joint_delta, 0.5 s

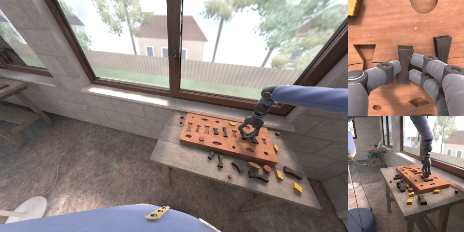R joints 96 42 -118 91 -69 6 -124, 791 -344 70, -6 -1 -100, -14 -99 2, 11, tips 0 -19 176, 15 15 178, -15 15 178. Torso joints 712. Base. Camera 136 17 790, 67 21 -71, 29 -96 -1

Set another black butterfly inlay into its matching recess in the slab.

R498509500518516468509489t500513495i500489496m500489496 B500500500
